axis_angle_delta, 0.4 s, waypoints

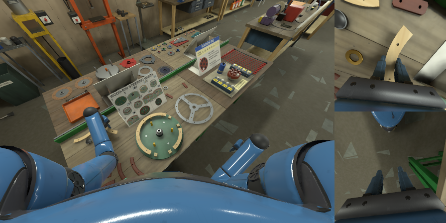R 270 -441 102, 0 0 -100, 77 64 0, 40. L 474 452 59, 0 0 -100, 82 -57 0, 26. Base. Camera 101 -1 847, 55 -1 -83, -2 -100 0

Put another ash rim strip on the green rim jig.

right position: 0.0 0.0 0.0
left position: -2.3 -4.7 4.0; rotation: -0.05 -0.03 1.00 6.9; gripper: 0.0
base: 0.0 0.0 0.0
